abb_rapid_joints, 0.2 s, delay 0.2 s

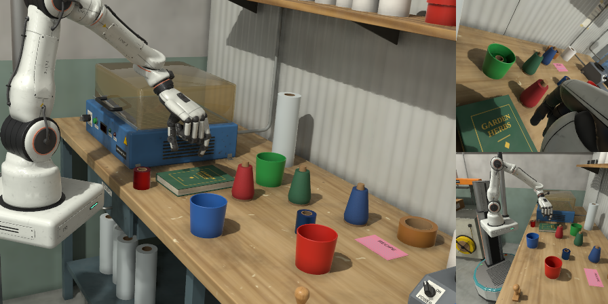R joints -67 4 120 -63 64 86, 361 401 126, 1 1 -100, 99 -13 1, 46, tips 21 20 176, 21 112 178, 9 62 105, -14 57 94, -30 56 84. Torso joints 505. Camera 899 -1310 715, -22 92 -31, 96 26 8
MoveAbsJ [-67.4,4.3,120.0,-63.4,63.6,85.6], vmax, fine, tool0;
g_MoveTo 45.6;
Set_thumb [21.0,20.2,176.3];
Set_index [21.2,112.4,177.9];
Set_middle [9.0,61.8,105.4];
Set_ring [-14.3,57.3,93.5];
Set_little [-30.5,55.8,84.3];
Set_torso [505.0];

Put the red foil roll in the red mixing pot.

MoveAbsJ [-76.4,-5.3,131.9,-63.4,69.4,91.7], vmax, fine, tool0;
g_MoveTo 45.9;
Set_thumb [20.9,19.9,176.3];
Set_index [21.6,112.9,178.0];
Set_middle [9.0,61.8,105.2];
Set_little [-30.2,55.8,84.4];
